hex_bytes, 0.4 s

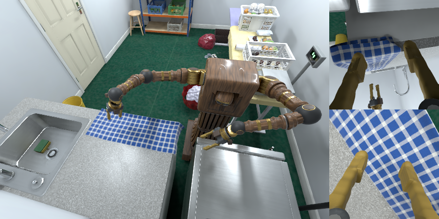R -343 750 535, -33 95 3, 86 28 44, 51. L 205 836 386, -72 69 -5, 7 0 -100, 60. Camera 1796, -3 79 61, 100 4 0

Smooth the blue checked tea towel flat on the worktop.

5F38DE7746567AEB357DD8007FF800800800800670
